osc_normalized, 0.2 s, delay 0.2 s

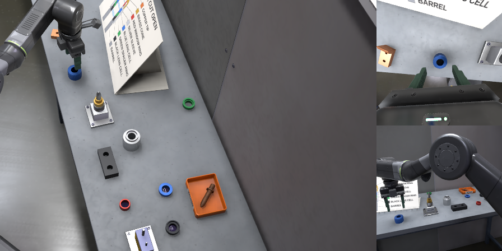R 506 563 91, -1 0 -100, 34 -94 0, 64. Camera 510 -647 1582, 19 51 -84, 98 -18 12

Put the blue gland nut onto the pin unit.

[-0.002, 0.000, -0.110, -0.005, 0.007, 0.055, -0.17]
